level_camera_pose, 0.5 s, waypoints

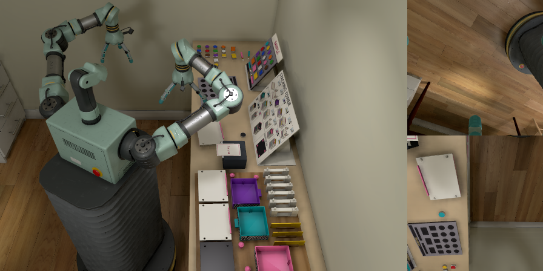R -67 1050 1196, 0 100 0, -88 0 48, 142, tips 0 -109 127, 95 55 129, -95 55 129. L -416 1083 1534, 0 100 0, 88 0 -48, 142, tips 0 82 147, 71 -41 147, -71 -41 147. Base. Camera 1391, 2 74 67, 100 -2 0
R483763549500600500412500548142t500500500i500500500m500500500 L396771634500600500588500452142t500500500i500500500m500500500 B500500500

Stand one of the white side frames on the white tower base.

R501770541502600499401502514142t500520516i484491512m516491512
